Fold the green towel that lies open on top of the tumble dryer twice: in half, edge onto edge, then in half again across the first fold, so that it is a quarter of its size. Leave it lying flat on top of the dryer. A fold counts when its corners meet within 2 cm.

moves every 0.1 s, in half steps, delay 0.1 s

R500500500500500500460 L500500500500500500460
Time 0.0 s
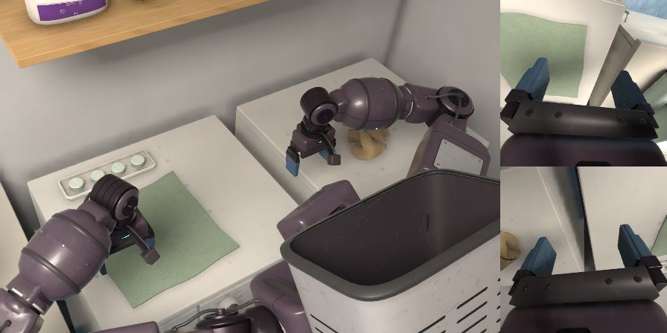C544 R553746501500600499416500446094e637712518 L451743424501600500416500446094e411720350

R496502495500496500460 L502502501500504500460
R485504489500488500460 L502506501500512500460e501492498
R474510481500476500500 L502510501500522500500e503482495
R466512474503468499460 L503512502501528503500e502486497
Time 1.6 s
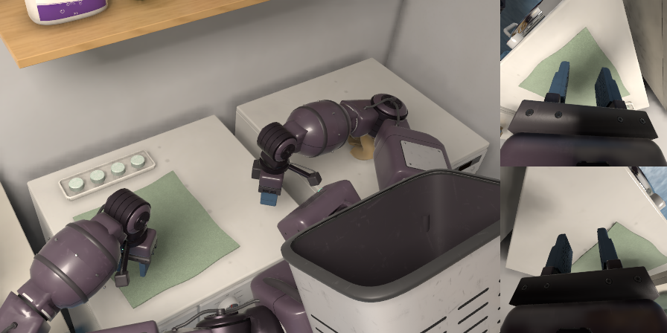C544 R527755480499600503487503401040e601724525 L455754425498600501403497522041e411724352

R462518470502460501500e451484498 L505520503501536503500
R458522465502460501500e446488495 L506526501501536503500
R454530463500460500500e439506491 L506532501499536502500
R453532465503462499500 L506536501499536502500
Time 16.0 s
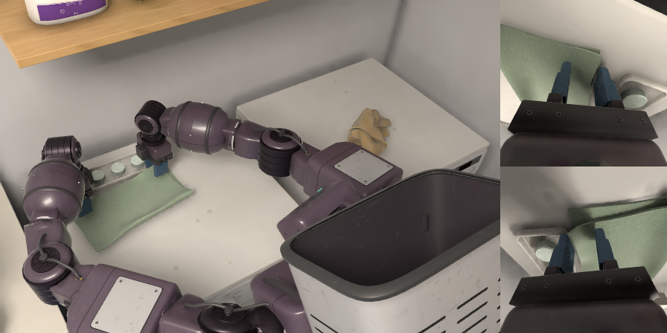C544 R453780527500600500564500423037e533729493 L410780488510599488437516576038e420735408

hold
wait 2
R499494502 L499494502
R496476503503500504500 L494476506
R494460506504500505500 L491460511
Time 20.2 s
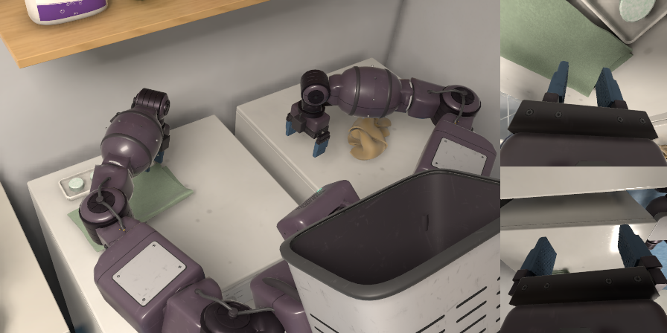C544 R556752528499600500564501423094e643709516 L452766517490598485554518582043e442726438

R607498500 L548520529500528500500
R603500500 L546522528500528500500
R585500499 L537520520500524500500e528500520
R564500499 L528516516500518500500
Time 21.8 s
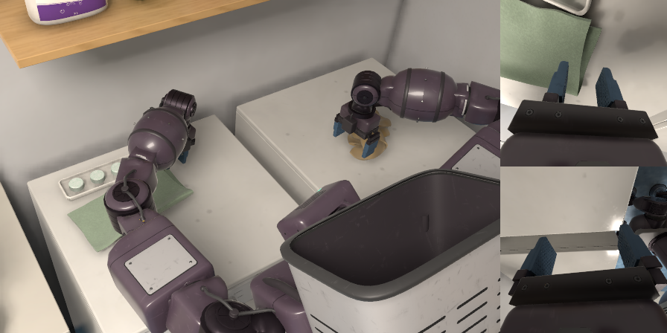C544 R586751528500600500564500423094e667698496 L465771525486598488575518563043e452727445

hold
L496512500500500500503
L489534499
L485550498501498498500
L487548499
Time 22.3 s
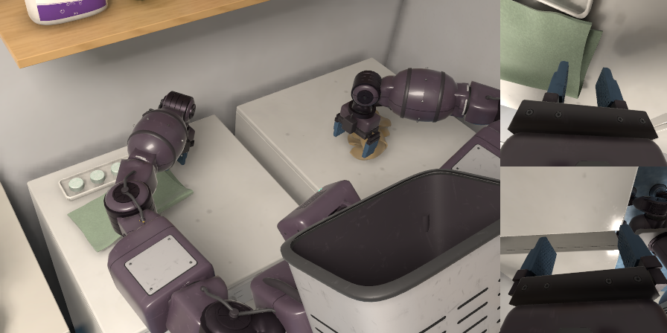C544 R586751528500600500564500423094e667698496 L464774525486598488575518563043e452729445

L493536501
L498532499
L498524499
L500514500
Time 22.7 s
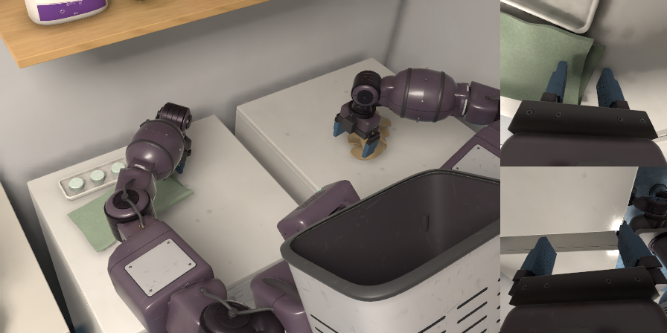C544 R587751528500600500564500423094e667698496 L462782524487598489575518564046e452733444

hold
hold
L500500500
hold
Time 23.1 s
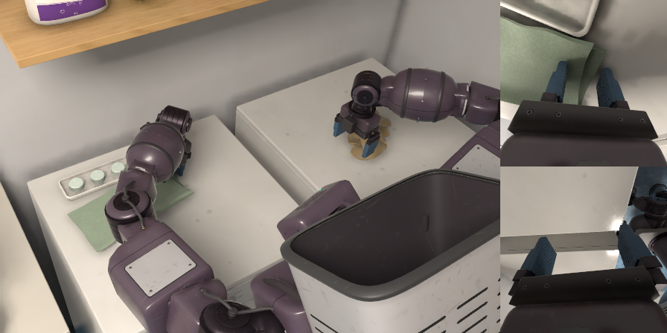C544 R586751528500600500564500423094e667698496 L462784524486598489575518564046e452734444

hold
hold
L500500500
L500504500
L498508499
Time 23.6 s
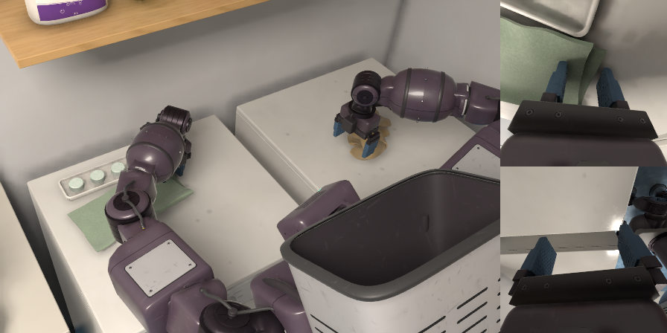C544 R586751528500600500564500423094e667698496 L462784525487598489575518564046e452734444

L498510499
L498510499
hold
L497510498498500499491
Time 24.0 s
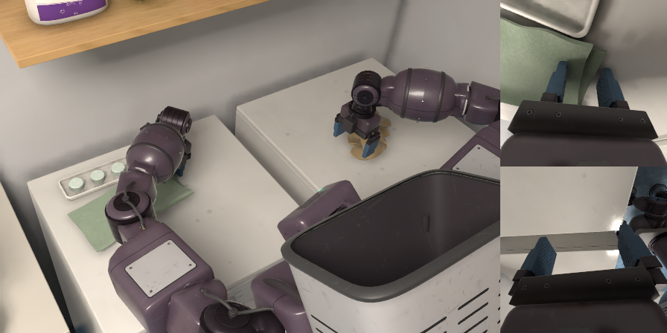C544 R587751528500600500564500423094e667698496 L462784525487599489575517564046e452734444

L494508494
L492506493499500502482
L489506491
L486504488497498501472
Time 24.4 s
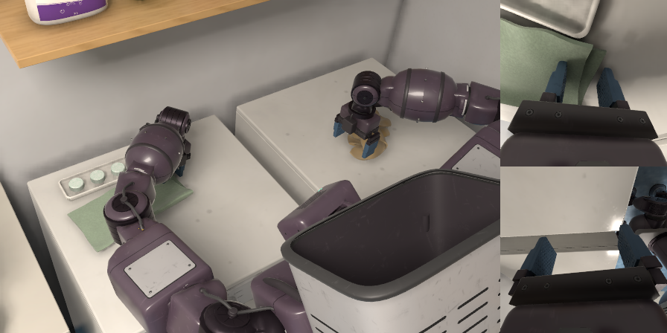C544 R587752528500600500564500423094e667698496 L462784524487599490575516564047e451735444

L487502490
L491504492497500501490
L491504492499500502490
L489506491500500500492
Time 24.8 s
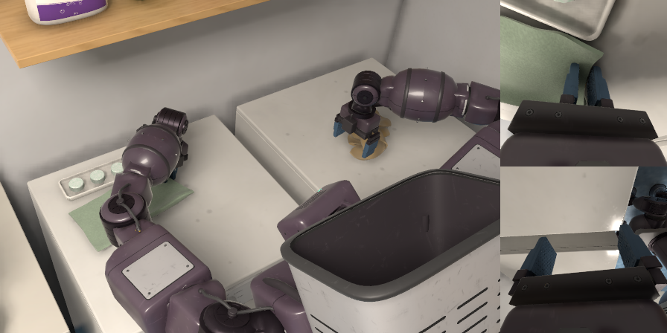C544 R587752528500600500564500423094e667698496 L460784523487599489575517564016e449735442

L489506491500500500493
L491508492498500499494
L493506496498500499494
L495508497500500500495
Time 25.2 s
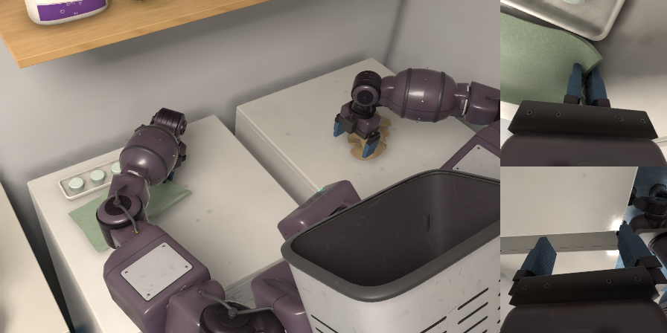C544 R587752528500600500564500423094e667698496 L459783521487599489575517564010e448734441

L497508498500500500495
L497510498500500500495
hold
hold
L495494497
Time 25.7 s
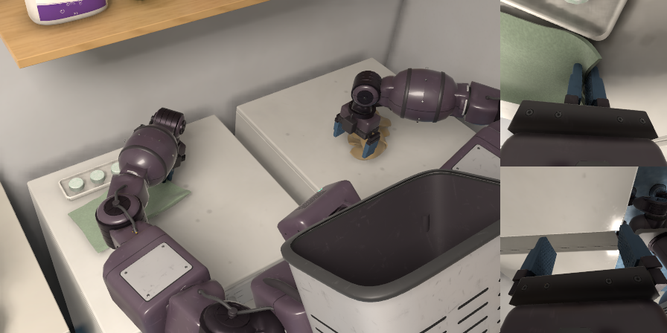C544 R587752528500600500564500423094e667698496 L459783521487599489575517564009e448734441

L491486495
L488480493507500492500
L489482491514500483500
L484478488521500475500
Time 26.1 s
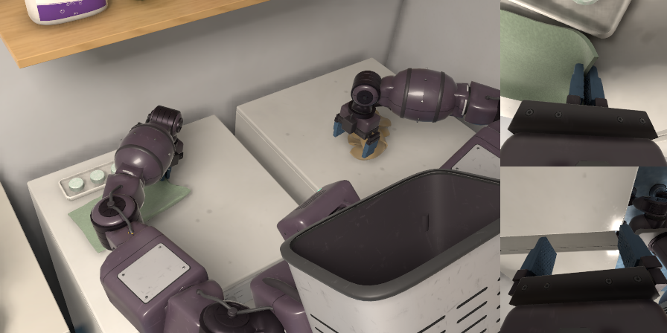C544 R586752528500600500564500423094e667698496 L458780520490599492576513564006e446734440

L481474485525500472500
L478476483525500472500
L478482483525500472500
L479486484524500470500
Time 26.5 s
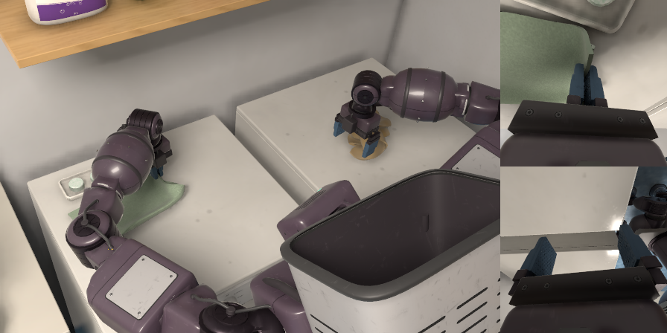C544 R586751528500600500564500423094e667698496 L454775517508599508576489564006e435736430

L478486483524500470500
L476486482526500471500
L477486480525500472500e466520442
L477486480522500473500
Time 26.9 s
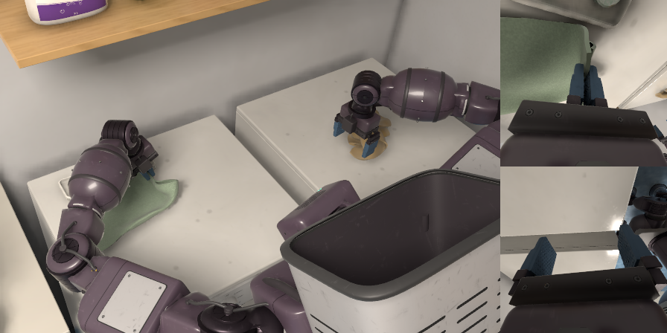C544 R586751528500600500564500423094e667698496 L449772513530592526570460559006e426741415

L479486484520500477500
L487494490513500484500
hold
hold
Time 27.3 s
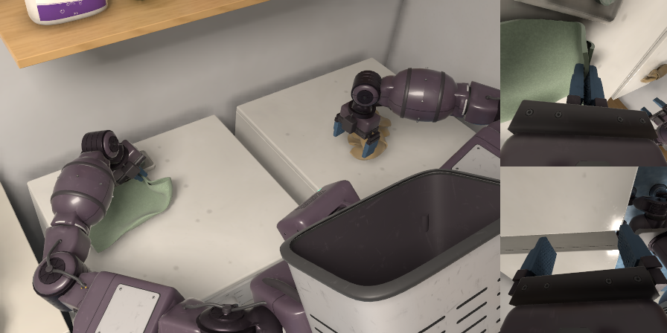C544 R586751528500600500564500423094e667698496 L446770511540585534565447555006e423744409

hold
hold
hold
L503502499
L503502499
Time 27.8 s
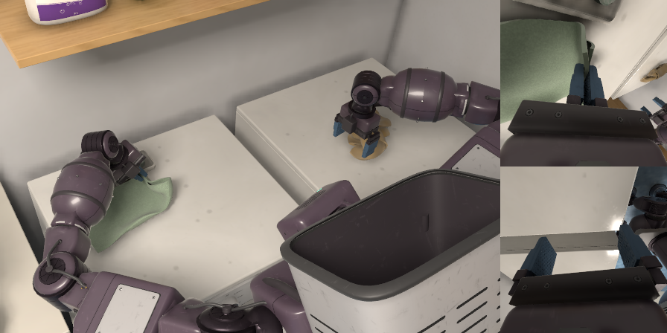C544 R586751528500600500564500423094e667698496 L446770511540585534565447555006e423744409

hold
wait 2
L484492487501508498500
L468482471501516498500
L450472458501524498500
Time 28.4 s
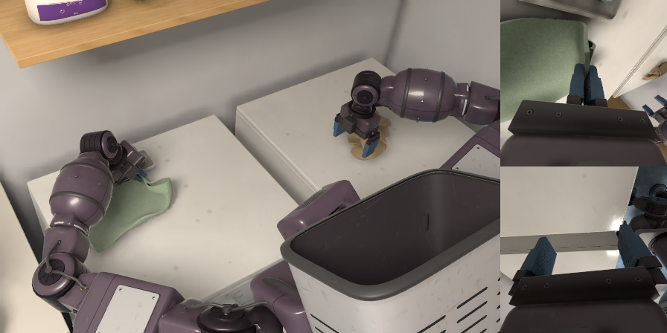C544 R586752528500600500564500423094e667698496 L445769509541585533567447552006e423744409

L447472452500526500500
L441478449500520500500
L440488448499510502500
L440498448497500501500e480486454
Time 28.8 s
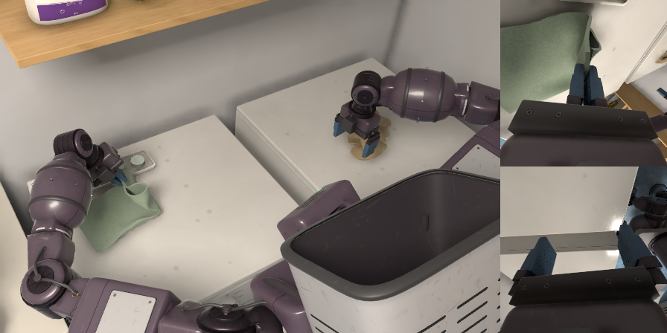C544 R586751528500600500564500423094e667698496 L434764500546585527573447542006e419741403

L443504450497494501500
L446514454498486503500
L452520459498482503500
L457524467498478503500
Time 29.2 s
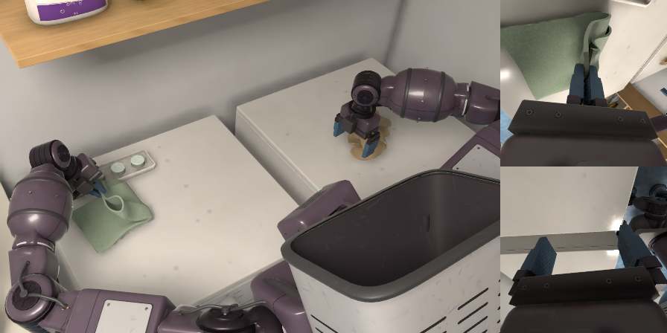C544 R586751528500600500564500423094e667698496 L421767489542586529571449549006e415740391

L465522472499480502500
L478514481499486502500
L491506492
hold
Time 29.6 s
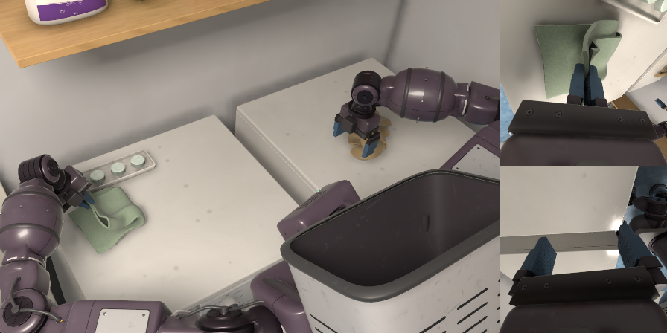C544 R586751528500600500564500423094e667698496 L416769485538587532566450556006e414740385

hold
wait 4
L500498500
hold
hold
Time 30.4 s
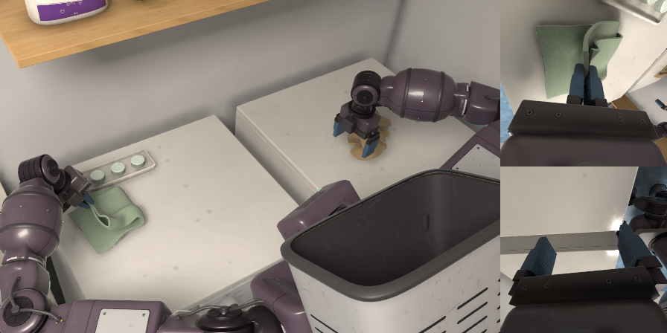C544 R586751528500600500564500423094e667698496 L416769485538587532566450556006e414740385

hold
L494506494500510500500
L490512490500522500500
L488520489501524498500
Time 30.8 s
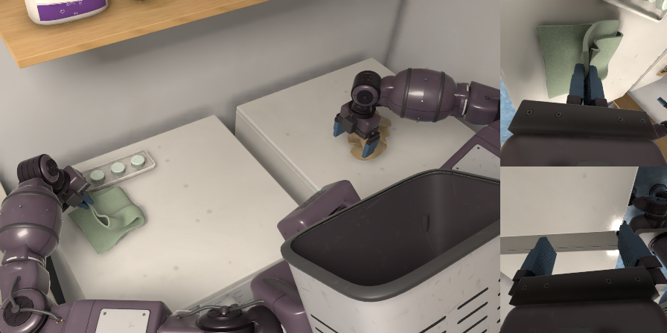C544 R586751528500600500564500423094e667698496 L416770484541587530570450551006e414741386

L489524491502518497500
L492526493
L494522494502504497500
L497514496
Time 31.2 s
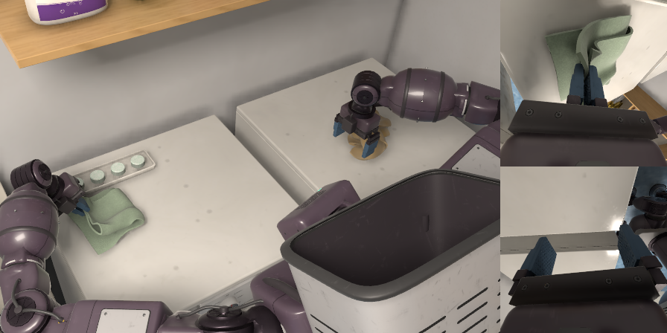C544 R586751528500600500564500423094e667698496 L414774483544586527573448545006e414743386

L498506499
hold
hold
L500500500500500500533
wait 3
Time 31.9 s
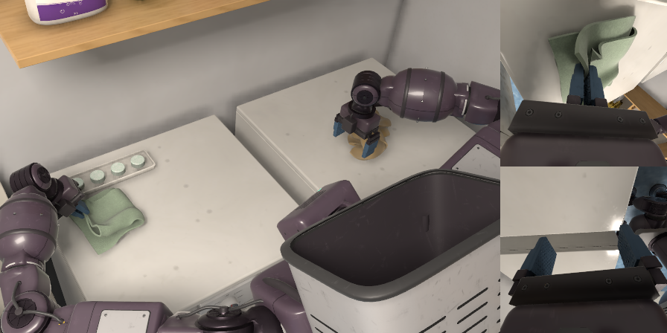C544 R586751528500600500564500423094e667698496 L414776483545585527572447544006e414744386

hold
hold
hold
hold
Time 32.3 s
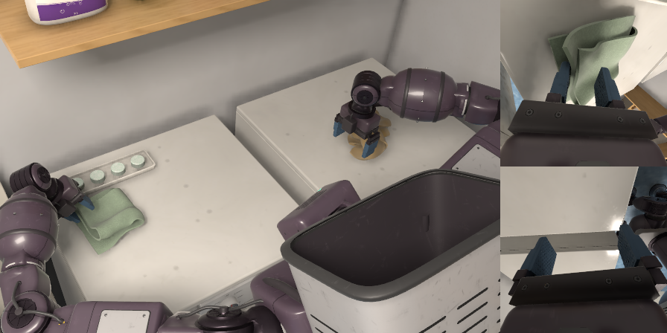C544 R586751528500600500564500423094e667698496 L414776483545585527573447544039e414744386

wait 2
L494494494497498505500
L481486485492496514500e491472491
L473476478487494520500
L472470477484492525500
L478474483483492527500
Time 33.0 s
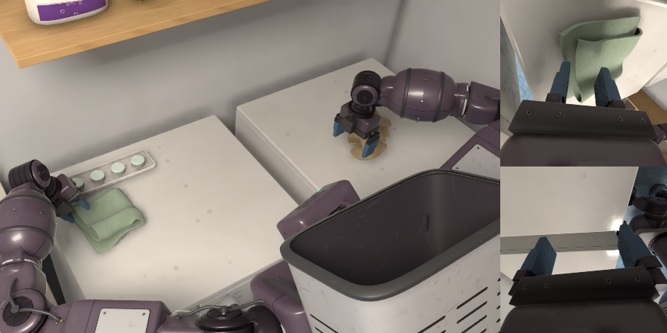C544 R586751528500600500564500423094e667698496 L410773480538589524575455548039e413739385

L483478490481492526500
L490480497480490523500
L496478500482490524500
L499480502482490524500
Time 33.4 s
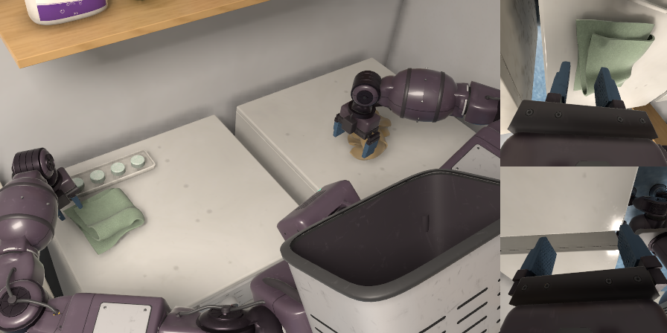C544 R586752528500600500564500423094e667698496 L407768478518598513578478559039e413732387

L499480502482490524500
L500486504486492517500
L499492502492496509500
L500498500
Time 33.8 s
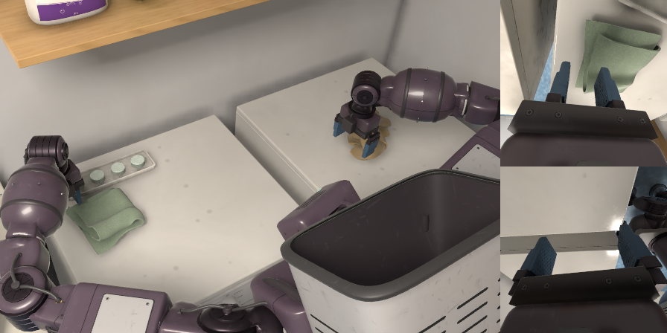C544 R586752528500600500564500423094e667698496 L406764478503600503576496565039e413729391

hold
hold
L509520508501500498488
L518538512
